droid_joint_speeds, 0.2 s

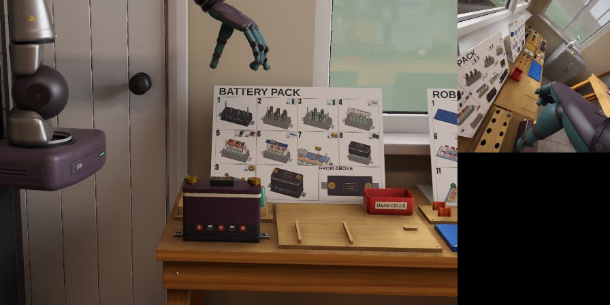R joints -21 -4 7 108 -23 45 40, 452 165 332, 0 0 -100, 100 0 0, 88, tips 15 -12 123, 18 105 124, 4 77 120, -13 85 122, -28 94 107. Torso joints 630. Base. Camera 734 -1326 475, -20 96 -22, 98 20 1

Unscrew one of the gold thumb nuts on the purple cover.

[0.00, 0.00, 0.00, 0.00, 0.00, 0.00, 0.00, 0.24, 0.000, 0.000, 0.000, -0.010, 0.000, 0.000, 0.007, -0.051, -0.142, 0.014, -0.118, -0.220, 0.027, -0.194, -0.198, 0.000, 0.000, 0.000, 0.00]
